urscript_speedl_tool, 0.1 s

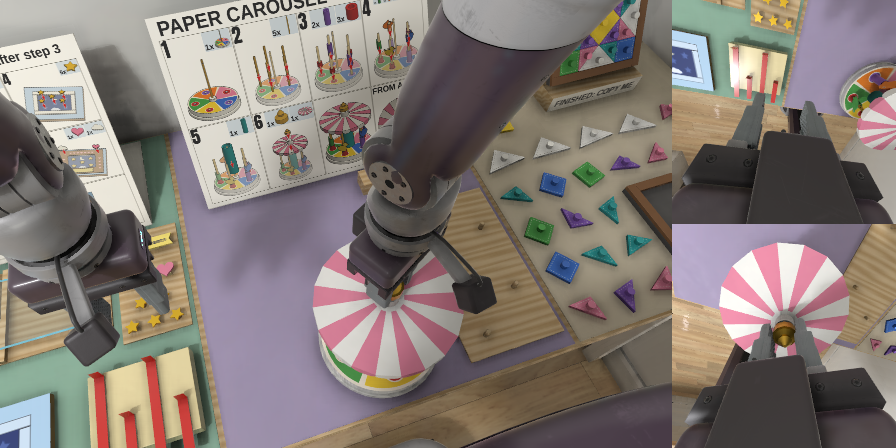R 58 484 215, 0 100 0, 67 0 74, 27. L -206 439 171, 0 100 0, 95 0 31, 46. Base. Camera 1469, 0 86 52, 100 0 0

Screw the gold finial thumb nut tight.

speedl(in_tool([0.002, 0.004, -0.001, -0.01, 0.01, 1.51]), a=5) # right
rq_move(194) # right
speedl(in_tool([0.000, 0.000, 0.000, 0.00, 0.00, 0.00]), a=5) # left
rq_move(131) # left
set_base([0.000, 0.000, 0.00])
